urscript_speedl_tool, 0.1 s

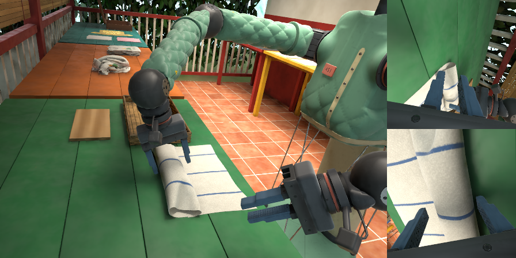R -16 382 570, 30 95 8, -92 31 -26, 77. L 139 322 356, -82 54 19, -53 -84 12, 22. Camera 1226, 5 44 90, 99 -11 0

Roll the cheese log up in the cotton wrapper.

speedl(in_tool([-0.002, 0.007, 0.016, 0.61, 0.04, -0.01]), a=5) # right
rq_move(84) # right
speedl(in_tool([0.000, 0.000, 0.000, 0.00, 0.00, 0.00]), a=5) # left
rq_move(204) # left
